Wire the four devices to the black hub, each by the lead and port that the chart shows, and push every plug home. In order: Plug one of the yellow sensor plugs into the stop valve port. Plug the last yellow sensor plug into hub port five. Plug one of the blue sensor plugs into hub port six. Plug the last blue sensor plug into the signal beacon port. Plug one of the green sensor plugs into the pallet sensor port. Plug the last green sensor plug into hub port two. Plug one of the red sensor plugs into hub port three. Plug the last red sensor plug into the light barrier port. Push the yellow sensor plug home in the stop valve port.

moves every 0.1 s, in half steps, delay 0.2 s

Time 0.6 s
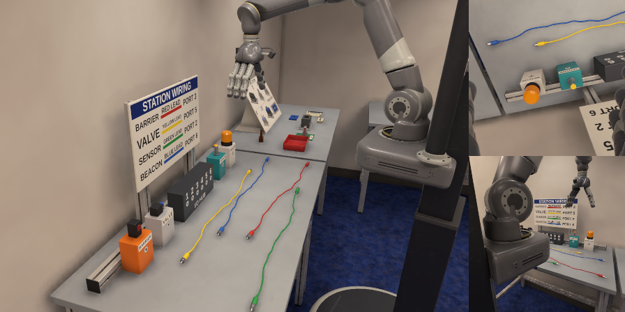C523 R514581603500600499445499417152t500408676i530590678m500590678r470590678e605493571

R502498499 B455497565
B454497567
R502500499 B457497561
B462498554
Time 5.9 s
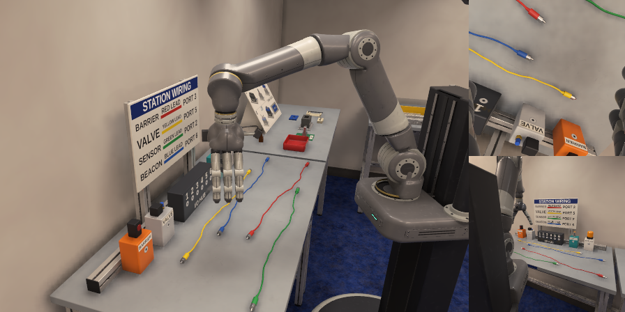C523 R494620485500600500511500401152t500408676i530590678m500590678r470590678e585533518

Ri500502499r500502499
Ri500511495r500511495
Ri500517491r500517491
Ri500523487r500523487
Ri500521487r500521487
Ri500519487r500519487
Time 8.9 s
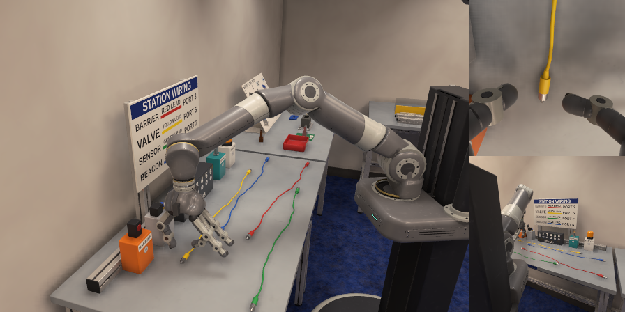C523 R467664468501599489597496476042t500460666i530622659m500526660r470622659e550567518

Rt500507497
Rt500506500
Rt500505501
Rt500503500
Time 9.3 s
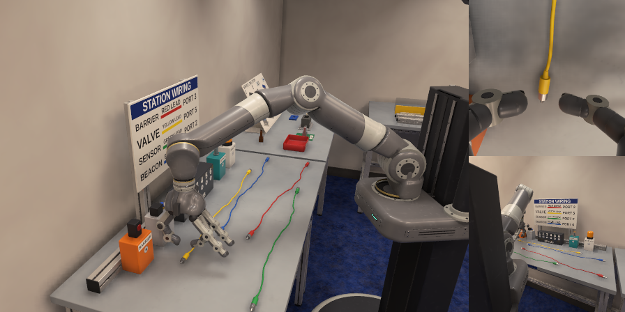C523 R467664468501599489597496475029t500470657i530622659m500522660r470622659e550567518

R500512500500498500500t500505498i500501499m500493497r500501499
R500536497t500501499i500502498m500498499r500502498
R500548497t500505498i500500499m500492496r500500499
R499542498t500502501i500503497m500503501r500503497
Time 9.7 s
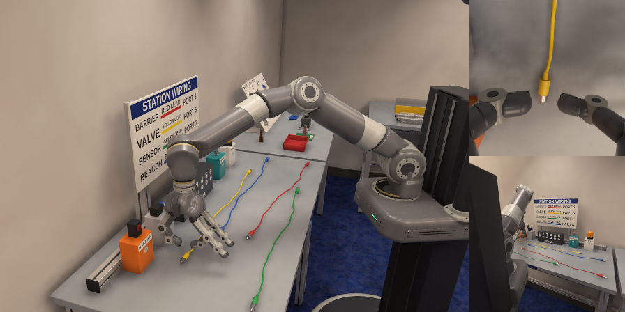C523 R467668468501599489597496476021t500474657i530621660m500518659r470621660e549568518

R500530500i500505496r500505496
R500522500i500505496r500505496
R500512500i500505496r500505496
R500508500500498500500m500501501
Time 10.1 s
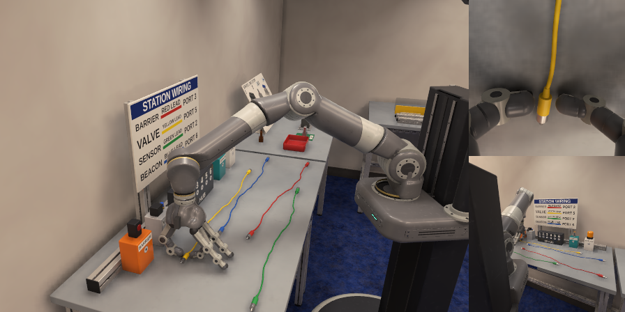C523 R467675468501599489597496476020t500476657i530622659m500520659r470622659e547571518

Rt500499502m500501501
hold
Rt500504502m500496501
hold
hold
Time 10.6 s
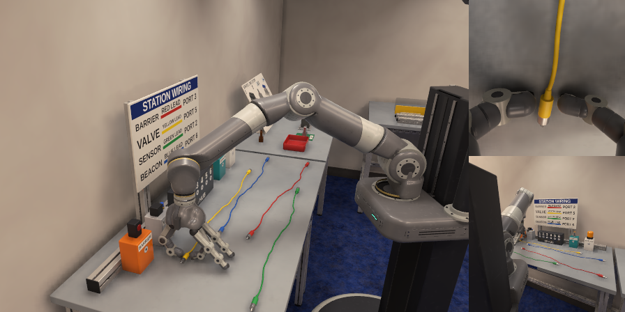C523 R466675468501599489597497477020t500477657i530625657m500521659r470625657e547571518

R504508499t500503501m500495501
hold
Rt500502501m500495501
Rt500500499i500499501m500497498r500499501
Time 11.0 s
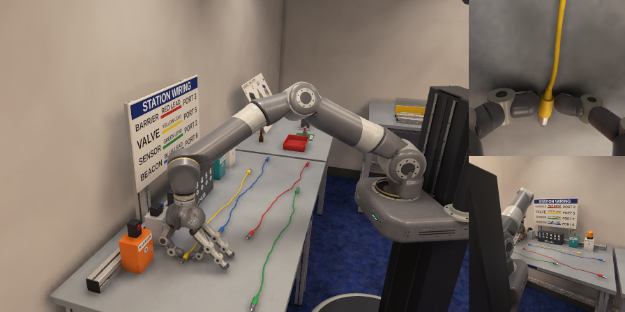C523 R466675468500599489597497477011t500481657i530625657m500516660r470625657e547571518

Rt500506496i500495504m500488493r500495504
R500504500t500512493i500493506m500480487r500493506
R502492499t500513493i500493506m500478486r500493506
R503476500t500514493i500492506r500492506
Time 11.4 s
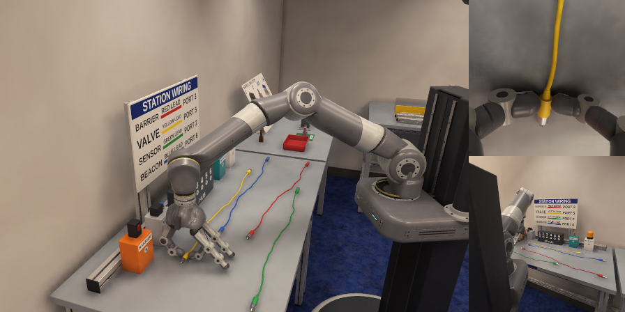C523 R467675468501599489597497477008t500482656i530624658m500514659r470624658e547571518

R500458500t500514493i500492506m500479488r500492506
R500454500t500515493i500492506r500492506
R500460500t500514492i500492505m500478487r500492505
R498472501i500492505r500492505
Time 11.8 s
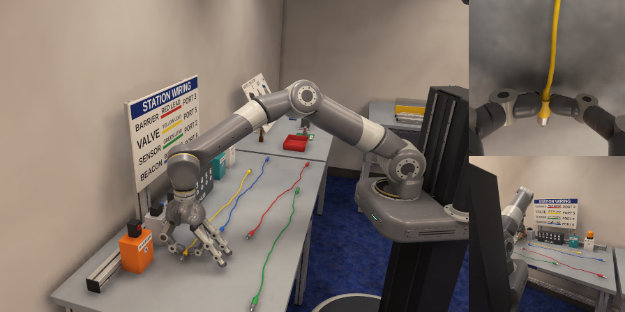C523 R467669468501599489597497477006t500483657i530614666m500512658r470613666e549568518

R500486500i500492505r500492505
Ri500492505r500492504
hold
hold
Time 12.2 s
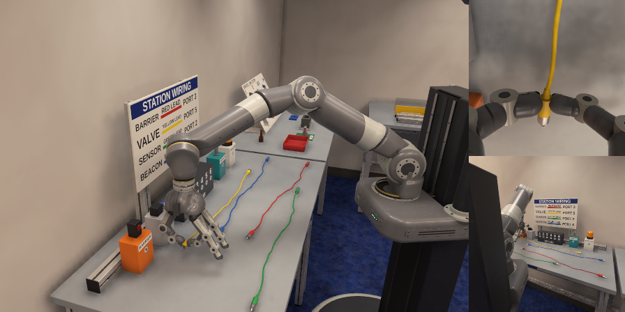C523 R467664468501599489597497477005t500484657i530604672m500512659r470604672e550567518

Rr500495502
hold
hold
hold
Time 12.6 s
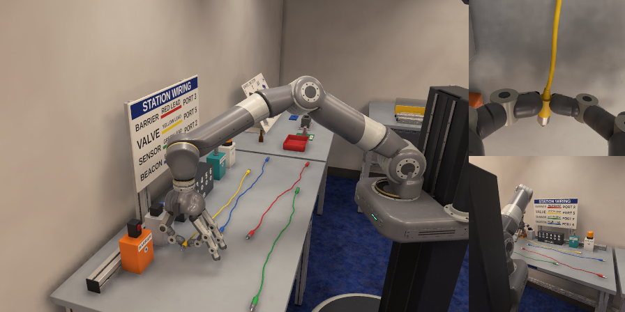C523 R467664468501599489597496477005t500484657i530600675m500512659r470597675e550567518

hold
hold
hold
hold
